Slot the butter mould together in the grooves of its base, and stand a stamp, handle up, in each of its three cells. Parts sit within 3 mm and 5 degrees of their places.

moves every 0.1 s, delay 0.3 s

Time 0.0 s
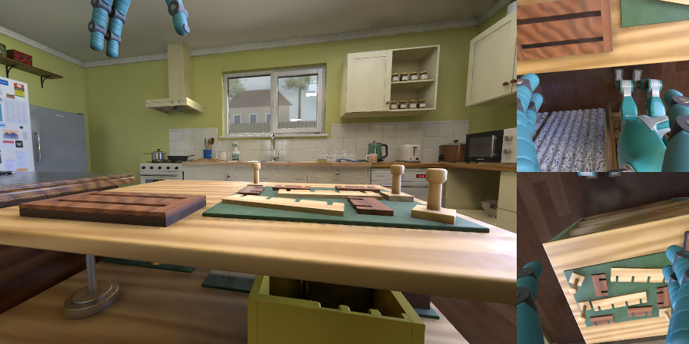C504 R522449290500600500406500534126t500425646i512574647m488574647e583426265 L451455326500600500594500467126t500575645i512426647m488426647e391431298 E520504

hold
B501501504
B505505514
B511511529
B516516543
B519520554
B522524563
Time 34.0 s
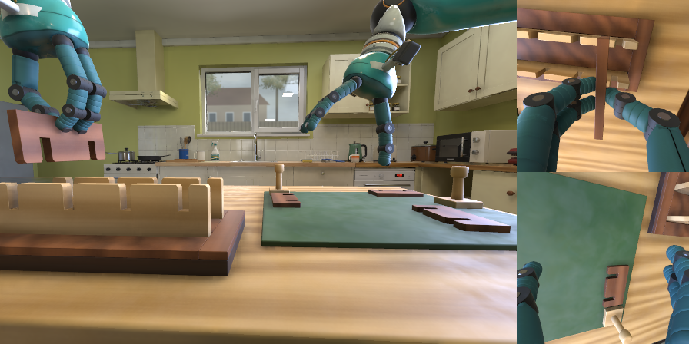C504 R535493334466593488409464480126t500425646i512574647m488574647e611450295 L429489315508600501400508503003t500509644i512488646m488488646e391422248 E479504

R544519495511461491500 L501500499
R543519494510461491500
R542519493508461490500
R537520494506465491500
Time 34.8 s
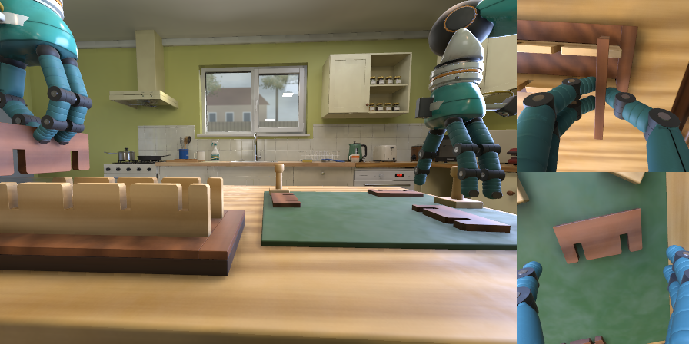C504 R571510329497600499479498402126t500425646i512574647m488574647e621445274 L426491314503600499400503505003t500509644i512488646m488488646e391422248 E479504

R499500500500500500500
R500501500 L500501500
R500504500 L500503499500500499500
R499507500 L500506498500500498500
R498510499 L500507499
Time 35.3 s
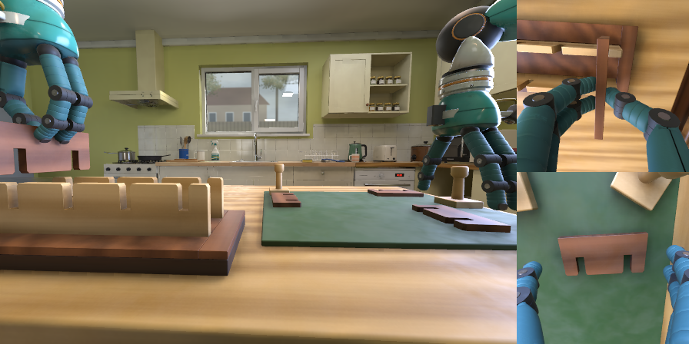C504 R574512329500600500488500401126t500425646i512574647m488574647e621444272 L426491314503600499400503505003t500509644i512488646m488488646e391422248 E479504

R499511499 L500508499499500499500
R500512499 L500508500
R500512499 L500509500
R500510500 L500512500
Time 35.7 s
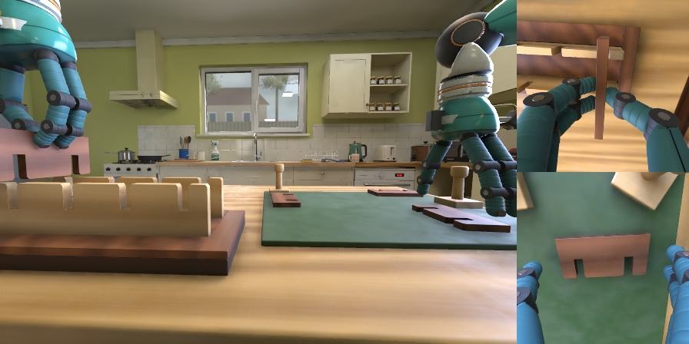C504 R574514329500600500488500401126t500425646i512574647m488574647e621445273 L426493313505600500400505505003t500509644i512488646m488488646e390423248 E479504

R500507500 L501515499
R500506501 L501517499
R500505501 L501517500
L500516501
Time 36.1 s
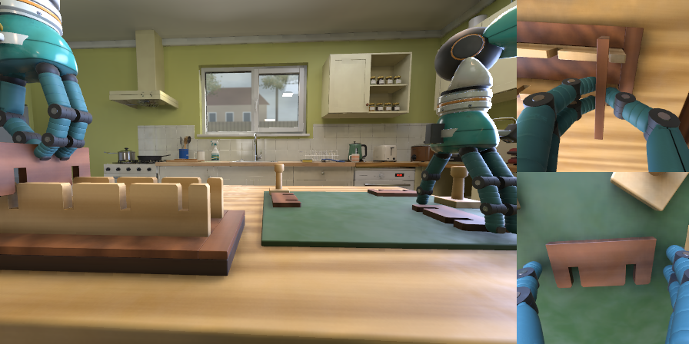C504 R574519329500600500488500401126t500425646i512574647m488574647e621445273 L426497313506600499400506505003t500509644i512488646m488488646e389425249 E479504

Rm500499500 L500516500
L500512500
Rm500498500 L499507501
hold
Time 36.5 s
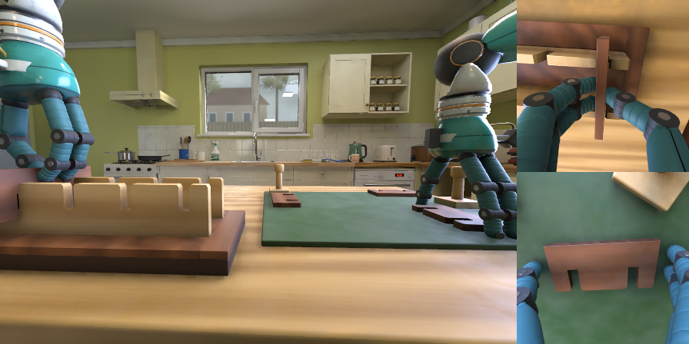C504 R574521329500600500488500401126t500425645i512574646m488575646e621445274 L427504313506600499400506505003t500509644i512488646m488488646e389427251 E479504

Rm500498501
hold
Ri500499500
Rt500505500i500495500m500494501 Lt500479488i500520490m500520491
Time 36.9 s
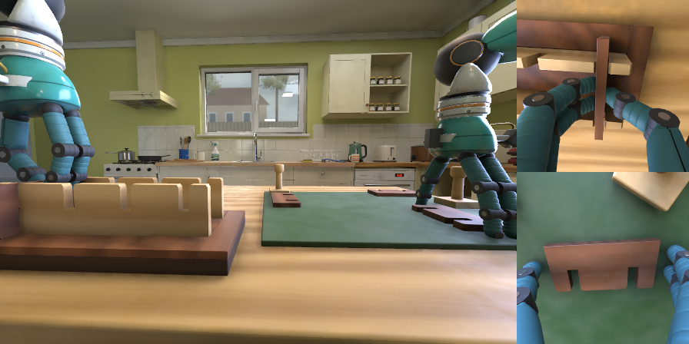C504 R573521329500600500488500401126t500425645i512575646m488574646e621445274 L426507313506600499400506505003t500509644i512488646m488488646e388428251 E479504

Rt500512500i500487500m500487500 Lt500492497i500507498m500507498
Rt500513500 Lt500501500i500499500m500499500
Rt500512500i500487500m500487500 Lt500502500i500498500m500498500
R500503500t500508503i500494502m500495502 Lt500503500i500497500m500497500
Rt500521504i500483503m500483503 Lt500504500i500496500m500496500
Rt500536502i500472503m500472503 Lt500514500i500488500m500488500
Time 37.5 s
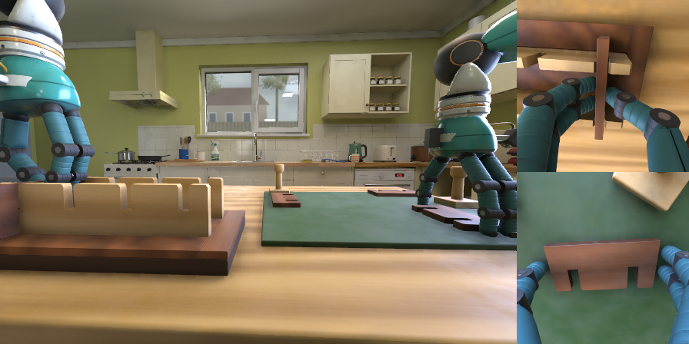C504 R573521329500600500488500401118t500431645i512566646m488566646e621445274 L426507313506600499400506505006t500510645i512487647m488487647e388428251 E479504

Rt500540499i500468501m500468501 Li500490500m500490500
Lt500510500i500493500m500493500
Rt500538498i500468500m500468500
hold
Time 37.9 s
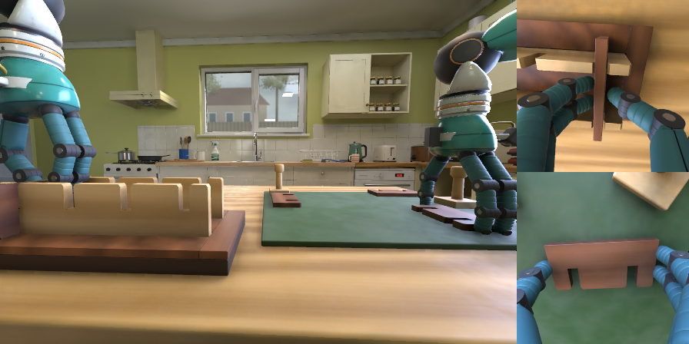C504 R573520329500600500488500401106t500438647i512561647m488561647e621445274 L426508313506600499400506505017t500516645i512482647m488482647e388429251 E479504

hold
Rt500536499i500470501m500470501
Rt500534500i500472501m500472501
Rt500531500i500474501m500474501
Rt500530500i500475501m500475501
Rt500529500i500476501m500476501
R500499500t500528501i500477502m500477502 L500496500
R500490500500501500500t500527501m500478501 L500489500
R490480500499508502500t500526501i500478501 L502482500501500499500
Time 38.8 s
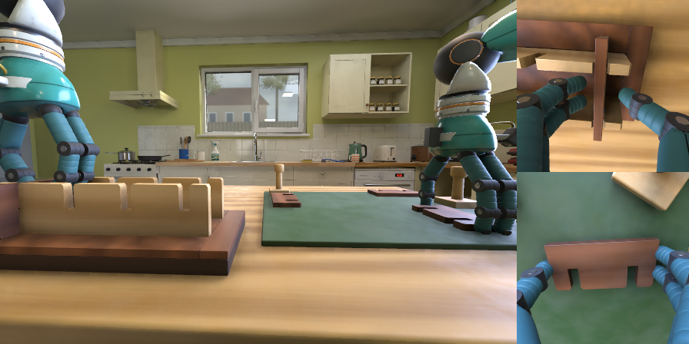C504 R573520329500600500488500401105t500438646i512561647m488561647e621445274 L426508313506600499400506505034t500526645i512475647m488475647e389429251 E479504

R473475499497521505500i500479501m500479501 L505478500502498497500
R459476498495531508500m500480502 L508477501502496494500
R453478498494535509500 L511477503503495491500
R452480498492537508500t500524502i500480502m500481502 L513477503503494489500e496495490
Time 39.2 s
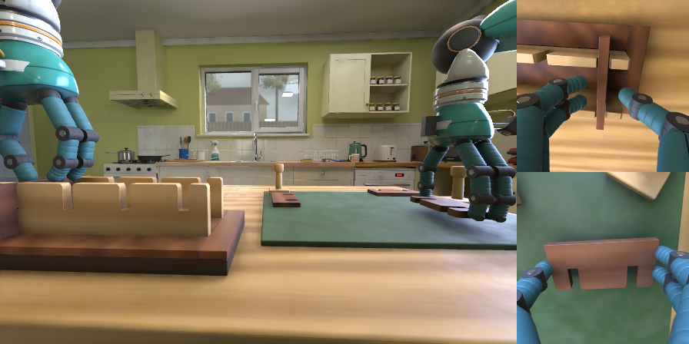C504 R570515329498600498479498402106t500438646i512561647m488561647e621445274 L427502313507600500400507504034t500526645i512475647m488475647e388427250 E479504

R451481497490537508500 L514478501503493488500
R450482496489537508500 L514480501503493488500
R450483497488536507500t500525502 L513481501503494488500
R450484498486536506500t500527501m500480501e483504526 L512481501503494488500
